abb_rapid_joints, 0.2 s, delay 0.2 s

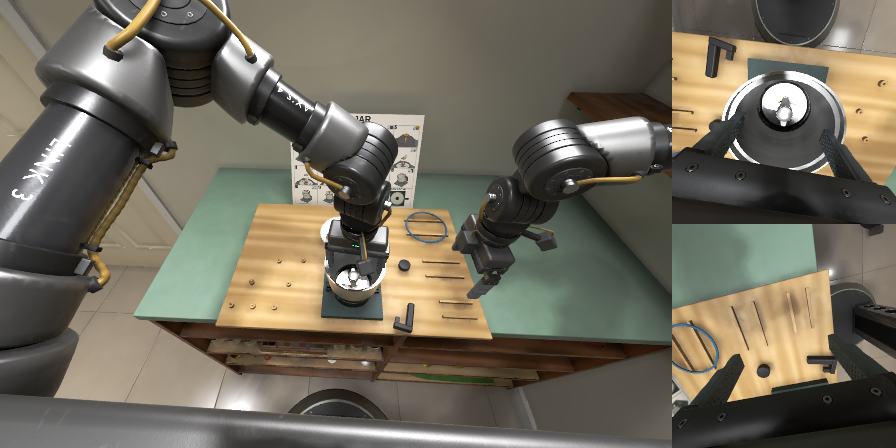R joints 111 40 -118 129 -69 4 86, 420 -267 144, 0 0 -100, -100 -1 0, 110. L joints 116 -8 -120 107 -51 14 17, 418 -23 144, 1 0 -100, 12 99 0, 98. Torso joints 808. Base. Camera 127 4 620, 65 3 -76, 5 -100 0
T_ROB_R: MoveAbsJ [111.2,39.6,-118.2,128.8,-68.8,4.0,85.5], vmax, fine, tool0;
T_ROB_R: g_MoveTo 110.0;
T_ROB_L: MoveAbsJ [115.6,-8.4,-119.6,107.5,-51.3,14.3,17.5], vmax, fine, tool0;
T_ROB_L: g_MoveTo 97.6;
Set_torso [808.1];
Set_base [0.0,0.0,0.0];

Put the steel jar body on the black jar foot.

T_ROB_R: MoveAbsJ [111.2,39.5,-118.2,128.7,-68.8,4.1,85.5], vmax, fine, tool0;
T_ROB_L: MoveAbsJ [118.0,-9.5,-123.1,107.8,-46.0,15.5,-34.2], vmax, fine, tool0;
T_ROB_L: g_MoveTo 102.6;
